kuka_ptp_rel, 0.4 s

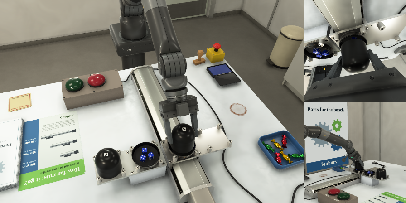R joints 5 49 2 65 2 32 -6, 899 -50 138, 57 0 -82, 0 100 0, 75. Camera 1300 -278 757, -67 21 -72, 30 95 0

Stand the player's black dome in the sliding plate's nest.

PTP_REL {A1 -6.82, A2 -1.38, A3 -3.13, A4 -1.39, A5 -1.50, A6 2.69, A7 6.49}
GRIP(64.6)
